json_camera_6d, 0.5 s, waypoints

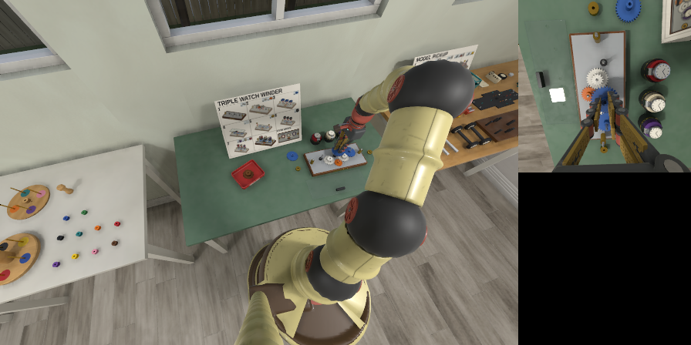R 400 -120 957, 0 47 88, -24 -86 45, 13. Base. Camera 887, 0 -47 -88
{"arm": {"position": [0.400, -0.120, 0.957], "rotation": [-0.972, 0.206, -0.114, -0.235, -0.859, 0.455], "gripper": 0.013}, "base": [0.000, 0.000, 0.000]}

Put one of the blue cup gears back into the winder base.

{"arm": {"position": [0.401, -0.120, 0.960], "rotation": [-0.972, 0.207, -0.112, -0.235, -0.859, 0.455], "gripper": 0.009}, "base": [0.000, 0.000, 0.000]}
